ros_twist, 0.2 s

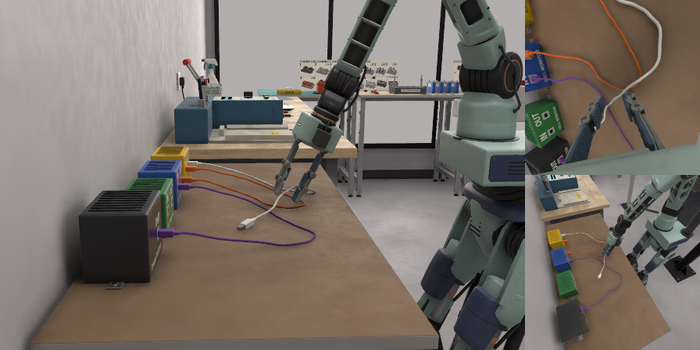R 495 4 910, 43 1 -90, -89 -20 -42, 40. Base. Camera 607 1280 1244, -4 -97 -23, -100 4 0

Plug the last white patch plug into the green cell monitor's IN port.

twist: {linear: {x: 0.000, y: 0.000, z: 0.000}, angular: {x: 0.00, y: 0.00, z: 0.00}}
gripper: {position: 0.040}
cmd_vel: {linear: {x: 0.000, y: 0.000}, angular: {z: 0.00}}
